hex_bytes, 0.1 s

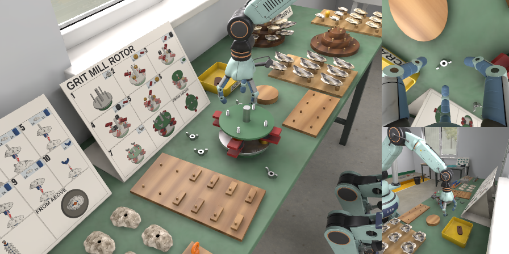R 120 658 915, 0 100 0, -36 0 -93, 82, tips 0 -49 147, 43 25 146, -42 24 147. Base. Camera 1441, -4 65 76, 100 6 0

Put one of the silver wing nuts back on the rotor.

80C7F07F47FE8017726B9800800800800800800800800800800800800
